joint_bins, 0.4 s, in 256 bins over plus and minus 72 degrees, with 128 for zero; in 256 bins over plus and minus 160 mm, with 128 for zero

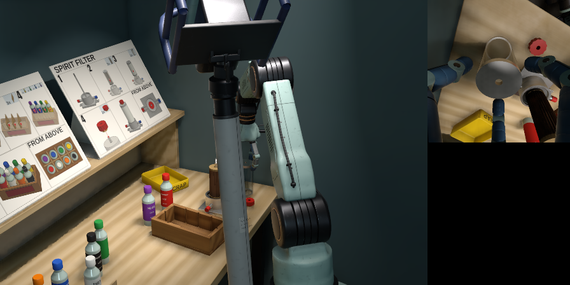R joints 22 25 85 4 61 -144, 489 -201 122, 0 0 -100, -49 87 1, 72, tips 0 -44 146, 38 22 146, -38 22 147. Torso joints 230. Base. Camera -851 728 871, 79 -47 -38, -52 -86 -1

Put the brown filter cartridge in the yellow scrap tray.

129 121 125 135 138 159 112 128 133 128 122 125 128 133 125 128 128 128 128 128
